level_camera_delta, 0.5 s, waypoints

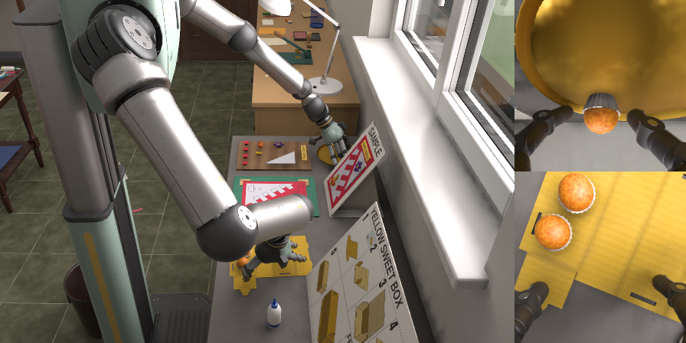R 19 933 864, -14 96 25, 87 0 50, 100, tips 0 -60 145, 23 103 129, 0 58 146, -23 103 129. L 329 936 1410, 59 79 -18, 29 0 96, 51, tips 0 35 145, 23 -102 129, 0 -34 146, -23 -101 131. Base. Camera 963, 0 58 81, 100 1 0

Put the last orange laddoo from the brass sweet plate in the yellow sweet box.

R500500500500500500500t500500500i500500500m500500500r500500500 L500502499500500500487t500492500i500501500m500509500r500498499 B500500500
